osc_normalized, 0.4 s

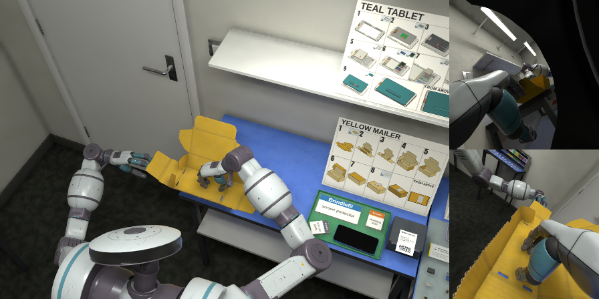R 703 20 823, 0 0 -100, 5 100 0, 45, tips 21 26 153, 30 91 154, 6 91 155. L 710 334 790, 10 -82 -57, -7 56 -82, 85, tips 21 -5 153, 30 -111 155, 5 -110 154. Base. Camera -277 -493 2487, 56 25 -79, 34 -94 -6

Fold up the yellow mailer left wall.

[0.000, 0.000, 0.000, 0.000, 0.000, 0.000, 0.14, 0.000, 0.000, 0.000, 0.000, 0.000, 0.000, 0.000, 0.000, 0.000, -0.006, -0.034, 0.166, 0.114, 0.012, 0.001, -0.43, 0.000, 0.000, 0.000, 0.000, 0.000, 0.000, 0.006, -0.001, 0.001, 0.000, 0.000, 0.000]
